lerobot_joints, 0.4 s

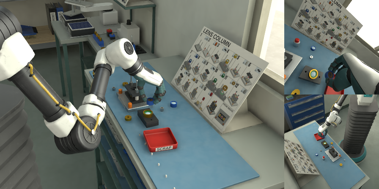R joints 6 27 111 -5 -98 59, 418 -434 999, 0 0 -100, 51 -86 1, 21, tips 15 28 124, 21 64 125, 4 65 126, -12 58 122, -27 60 109. Torso joints 459. Base. Camera -526 -709 1593, 82 27 -51, 31 -95 1
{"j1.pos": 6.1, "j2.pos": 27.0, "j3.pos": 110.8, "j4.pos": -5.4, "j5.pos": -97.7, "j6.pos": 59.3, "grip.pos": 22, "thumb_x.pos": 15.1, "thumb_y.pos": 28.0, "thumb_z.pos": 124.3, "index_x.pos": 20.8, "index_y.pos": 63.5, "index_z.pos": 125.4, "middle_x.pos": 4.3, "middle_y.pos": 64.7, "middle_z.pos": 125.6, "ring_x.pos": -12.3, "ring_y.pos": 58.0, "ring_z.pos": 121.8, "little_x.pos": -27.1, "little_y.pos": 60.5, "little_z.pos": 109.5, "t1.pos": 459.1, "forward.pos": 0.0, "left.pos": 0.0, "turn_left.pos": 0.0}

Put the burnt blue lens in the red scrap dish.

{"j1.pos": -13.8, "j2.pos": 44.7, "j3.pos": 114.1, "j4.pos": 6.3, "j5.pos": -87.2, "j6.pos": 80.1, "grip.pos": 7, "thumb_x.pos": 16.1, "thumb_y.pos": 38.0, "thumb_z.pos": 121.4, "index_x.pos": 21.0, "index_y.pos": 57.6, "index_z.pos": 123.9, "middle_x.pos": 4.6, "middle_y.pos": 61.0, "middle_z.pos": 124.4, "ring_x.pos": -12.3, "ring_y.pos": 58.6, "ring_z.pos": 121.7, "little_x.pos": -27.1, "little_y.pos": 60.4, "little_z.pos": 109.5, "t1.pos": 459.1, "forward.pos": 0.0, "left.pos": 0.0, "turn_left.pos": 0.0}
